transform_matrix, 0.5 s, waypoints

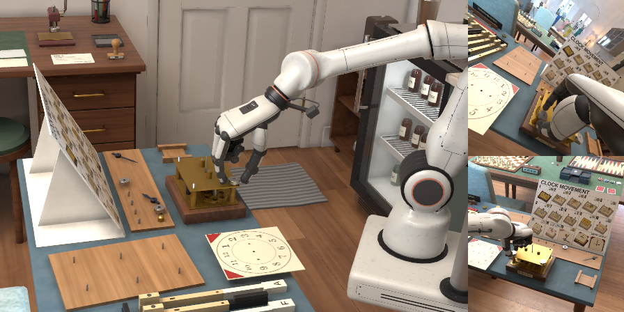R 481 158 103, 6 5 -100, 82 57 8, 15, tips 21 41 176, 22 92 178, 9 61 105, -14 57 93, -31 55 85. Base. Camera 70 1614 913, 25 -86 -45, -95 -31 7
matrix: -0.570 0.819 0.065 0.481 0.821 0.568 0.047 0.158 0.001 0.080 -0.997 0.103; gripper: 0.015; thumb: 0.021 0.041 0.176; index: 0.022 0.092 0.178; middle: 0.009 0.061 0.105; ring: -0.014 0.057 0.093; little: -0.031 0.055 0.085
base: 0.000 0.000 0.000

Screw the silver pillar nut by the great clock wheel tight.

gripper: 0.000; thumb: 0.022 0.055 0.174; index: 0.024 0.075 0.175; middle: 0.009 0.062 0.101; ring: -0.014 0.057 0.089; little: -0.030 0.056 0.081
